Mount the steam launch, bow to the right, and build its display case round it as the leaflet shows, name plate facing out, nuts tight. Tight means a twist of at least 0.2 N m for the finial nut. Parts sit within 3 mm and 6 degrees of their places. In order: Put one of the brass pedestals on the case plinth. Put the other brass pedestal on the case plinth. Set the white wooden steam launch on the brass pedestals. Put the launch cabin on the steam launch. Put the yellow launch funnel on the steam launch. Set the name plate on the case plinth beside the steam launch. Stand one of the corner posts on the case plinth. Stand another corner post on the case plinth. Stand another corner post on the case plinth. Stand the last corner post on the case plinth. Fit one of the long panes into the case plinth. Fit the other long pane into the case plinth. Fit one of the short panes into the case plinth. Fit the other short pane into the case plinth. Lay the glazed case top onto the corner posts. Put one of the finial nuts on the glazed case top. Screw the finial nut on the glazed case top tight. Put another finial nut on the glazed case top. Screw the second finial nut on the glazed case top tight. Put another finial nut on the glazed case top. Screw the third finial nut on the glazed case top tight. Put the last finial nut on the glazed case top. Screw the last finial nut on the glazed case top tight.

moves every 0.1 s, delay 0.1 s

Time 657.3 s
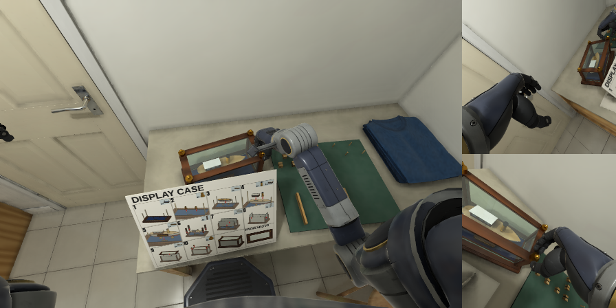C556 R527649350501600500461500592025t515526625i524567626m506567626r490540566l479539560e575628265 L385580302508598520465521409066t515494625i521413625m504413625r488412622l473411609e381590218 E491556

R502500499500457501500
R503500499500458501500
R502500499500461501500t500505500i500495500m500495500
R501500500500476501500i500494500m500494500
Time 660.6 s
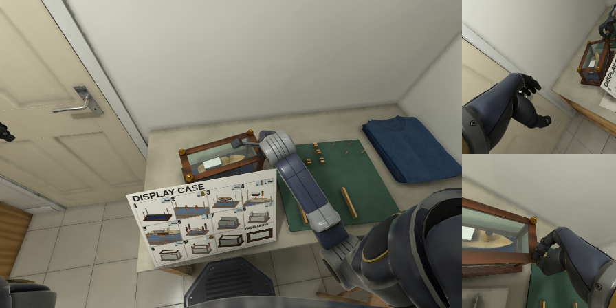C556 R527651352500600503512497599000t508540621i521542619m504558622r490543556l478542551e567631266 L385580303508598520465521409066t515494625i521413625m504413625r488412622l473411609e381590220 E491556

R502494501499493501500t501497500i501504501m500503501
R502493500501495501500t501497500i501506501m500504501
Rt504493502i502517505m501508502r500498504l500498504
R502499499500500500500t505492502i502523506m501506502l500499503
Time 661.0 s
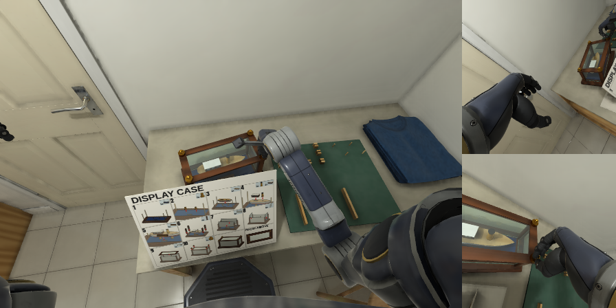C556 R526649350500600500504500600003t508535621i521545618m504561622r490543556l478542551e567630265 L385580303508598519465521409066t515494625i521413625m504413625r488412622l473411609e381590218 E491556

Rt505494502i502526506m501502502r500498507l501498505
R502501500500497500500i501510503r500500504l501500503
R502500499500482500500t502499501i500500501m501500501r500500502l500500503e508499496
R501499498500466500500r500500502l500500502
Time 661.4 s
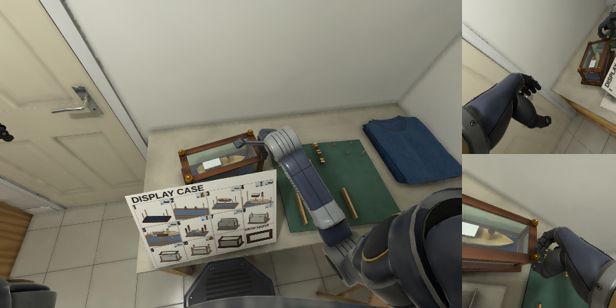C556 R527649350500600500502500600026t514527624i524571625m506566625r490541562l478540556e568630265 L385580302508598519465521409066t515494625i521413625m504413625r488412622l473411609e381590218 E491556

R502499498500459501500r500499503
R502500498500457501500r500500502
R502500499500457500500r500500502l501500501e534481519
R502500499500457500500
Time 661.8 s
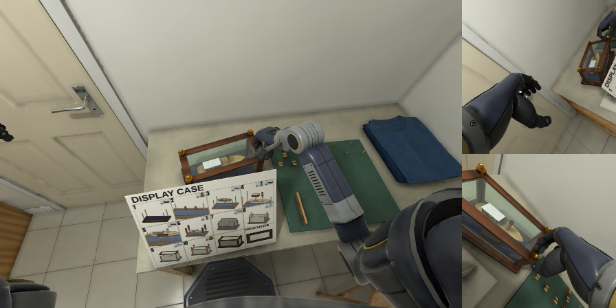C556 R527649350500600500447500585025t515527624i523567625m506567625r490540565l478540558e577627266 L385580302508598520465521409066t515494625i521413625m504413625r488412622l473411609e381590218 E491556

R502500499500458501500
R502500499500461501500t500505500i500496500m500496500l500499501
R501500499500475501500i500495500m500495500
R501501499t500505500i500495500m500495500
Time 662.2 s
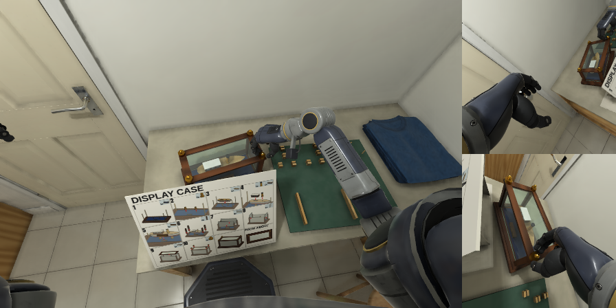C556 R527649350501600500410500543024t515527624i523567625m506567625r490540566l479540559e588617278 L385580302508598519465521409066t515494625i521413625m504413625r488412622l473411609e381590218 E491556

Rt500505500i500495500m500495500
Rt501504499i500498499m500498499
Rt502514495i499494498m499493497r500500498l500501498
R501501499t502516494i499493497m499492496r500500497l501500497
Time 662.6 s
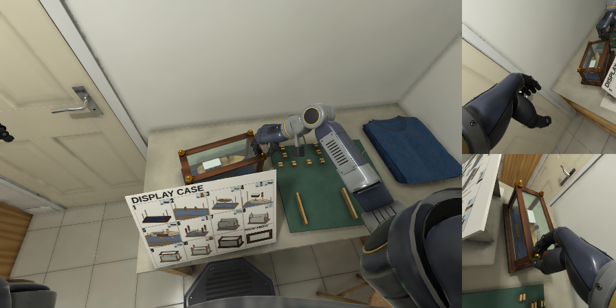C556 R527650350500600500404500529010t515535624i523559625m506561625r490540566l478539560e589616279 L385580302508598520465521409066t515494625i521413625m504413625r488412622l473411609e381590218 E491556

R500505499t502520492i499491497m499489495r500500497l501501497
R500508499r500500497l501501497
R500511500500503500500t502521491m500489495r500500497
R500515500500506500500t502524489i498494498m500487494r500500497l500500498
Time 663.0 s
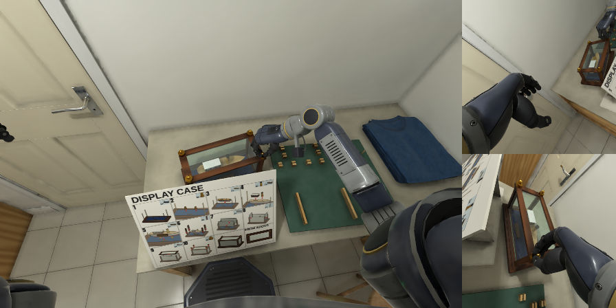C556 R527650350499600501405499530002t516539622i523554623m505559624r490540563l479540556e588617279 L385580302508598520465521409066t515494625i521413625m504413625r488412622l473411609e381590218 E491556

R500518500499508499500t503527487i498491496m500486494r500500497l500500498
R500520500498512499500t503526487l500500498e494509488
R500521501498520500500r500501497l500501498
R499521501498528500500l500501498
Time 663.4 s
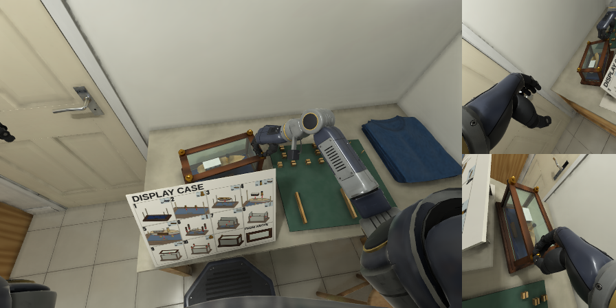C556 R527650351499600502408499539001t515540622i523553623m506560624r490540559l479540554e587619277 L385580303508598520465521409066t515494625i521413625m504413625r488412622l473411609e381591220 E491556

R499520501497532499500
R500520502497533500500r500501499l500501499
R501519502497533500500
R501519503496534500500
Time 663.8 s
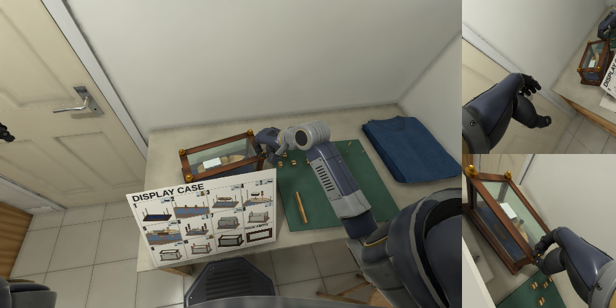C556 R527651351499600503437497578000t510539622i522548621m506560622r490541557l478542551e578627267 L385580303508598520465521409066t515494625i521413625m504413625r488412622l473411609e381591220 E491556

R502519503496534500500i499499499r500501499
R502519503496533500500e479507493
R502519503496534500500e487503501
R502518503497532501500e492501506
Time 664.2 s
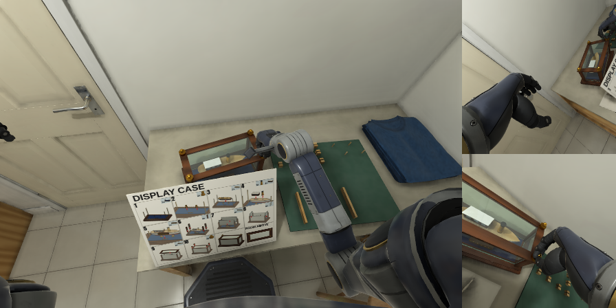C556 R527651352500600503482497598000t508539621i521545619m506560622r490542556l478542551e568631262 L385580303508598520465521409066t515494625i521413625m504413625r488412622l473411609e381590220 E491556

R503518502497520501500
hold
hold
hold
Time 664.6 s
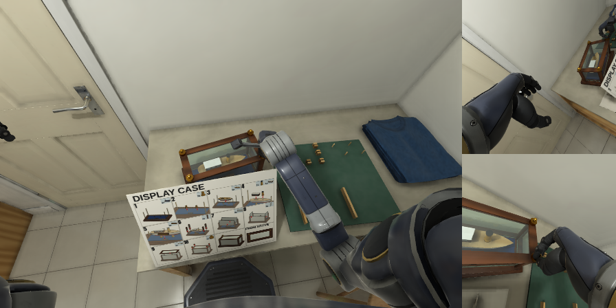C556 R527651352500600504511496599000t506540621i521543618m506560621r490542556l478542551e567631265 L385580303508598520465521409066t515494625i521413625m504413625r488412622l473411609e381590220 E491556

R503512501t512522491i501505503m499488498r499501500
R503505501496500501500t509515495i501504503m499492499
R503500501497496501500t503505499i500501501m500497500r500500499
R503496501499493501500t499499500i500500499m501500499r501499500
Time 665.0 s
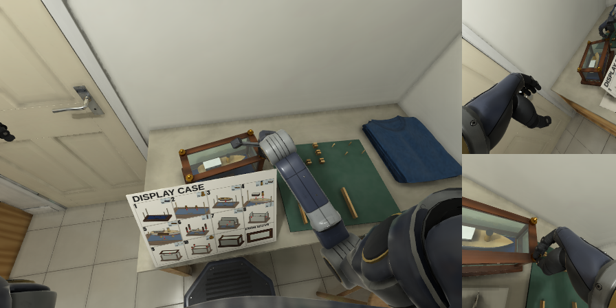C556 R527650351500600501511499599000t506540621i521545619m506560622r490543556l478542551e567630266 L385580303508598520465521409066t515494625i521413625m504413625r488412622l473411609e381590219 E491556

R503495501500495500500t499498500i500501499m501502499
Rt500497499i500503499m500503499
Rt500497499i500504500m500504500
Rt505492502i501513505m500505502r499500503l501498502
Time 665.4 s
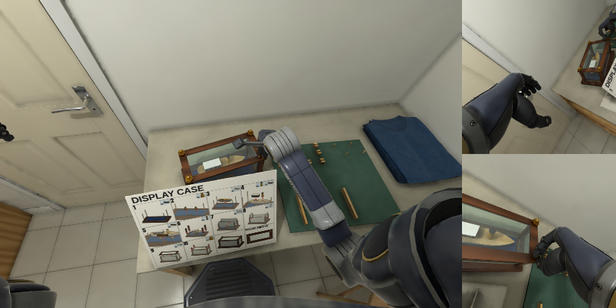C556 R526649350500600500504500600002t505537621i521546618m506562622r491542556l478542551e568630265 L385580302508598519465521409066t515494625i521413625m504413625r488412622l473411609e381590218 E491556

R503499500t506491503i502520507m500505503r499499503l500499503
R504497501t507492502i502524507m500502502r500498507l500498506
R503493500t505494501i502518503m500503501r500499505l500499504
R502484499t503490501i501511501m500508501r500500504
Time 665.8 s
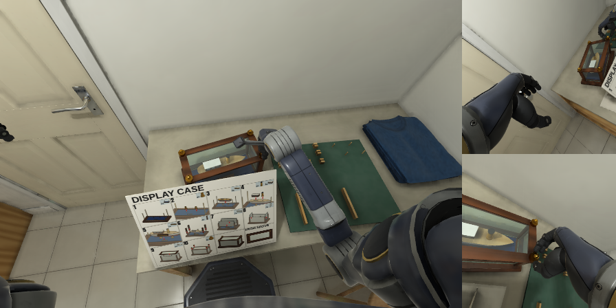C556 R527649350500600500504500600021t510529623i523562624m506568624r490541559l478541553e568630266 L385580303508598520465521409066t515494625i521413625m504413625r488412622l473411609e381590218 E491556

R503475499t502495501i500501500m500504501r500500502l500500502
R507467500t501490501i500506500m500510501r500500502
R513463501t500497500i500501500m500503500r500500502e516487526
R520463502t500490500i500509500m500510500l501500501e518486525
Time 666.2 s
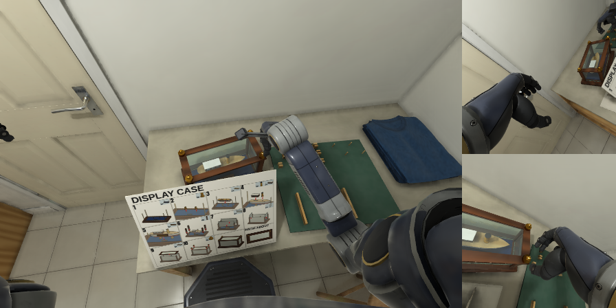C556 R528640350500600500504500600039t515520624i524575626m506573625r490540564l478540558e571627273 L385580302508598519465521409066t515494625i521413625m504413625r488412622l473411609e381590218 E491556

R525464503t500498500i500502500m500502500e517486521
R527468503t500491500i500509500m500509500
R526474502t500487500i500513500m500513500
R520481501
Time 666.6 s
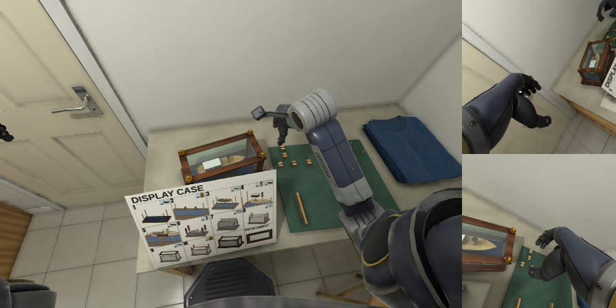C556 R538622352500600501504499600056t515512625i524582626m507583626r490540566l479540559e579621282 L385580302508598519465521409066t515494625i521413625m504413625r488412622l473411609e381590218 E491556

R513488501
R507495500
hold
hold
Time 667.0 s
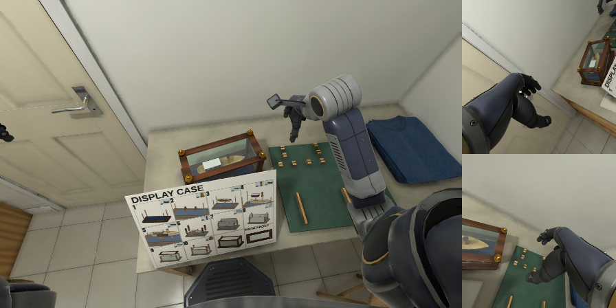C556 R544616353500600500504500600079t515500625i524594626m507594626r490540566l479540559e582618284 L385580302508598520465521409066t515494625i521413625m504413625r488412622l473411609e381590218 E491556

hold
hold
hold
hold
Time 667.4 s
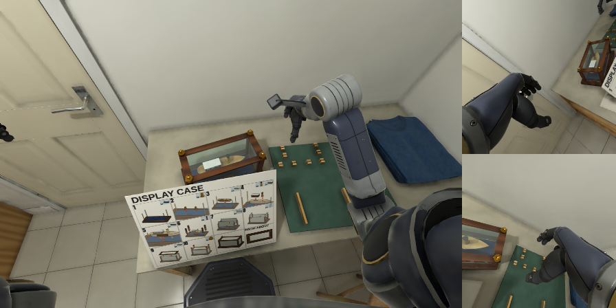C556 R544617353500600500504500600080t515500625i524594626m507594626r490540566l479540559e582618284 L385580302508598519465521409066t515494625i521413625m504413625r488412622l473411609e381590218 E491556

hold
hold
hold
hold
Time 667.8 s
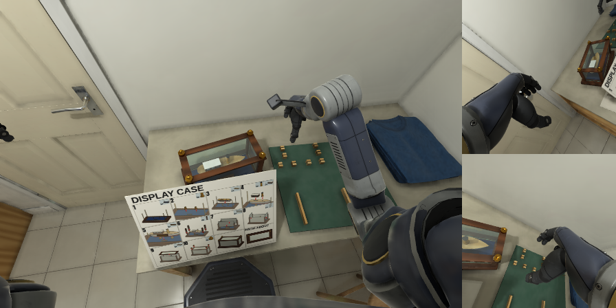C556 R544617353500600500504500600080t515500625i524594626m507594626r490540566l479540559e582618284 L385580302508598519465521409066t515494625i521413625m504413625r488412622l473411609e381590218 E491556

done
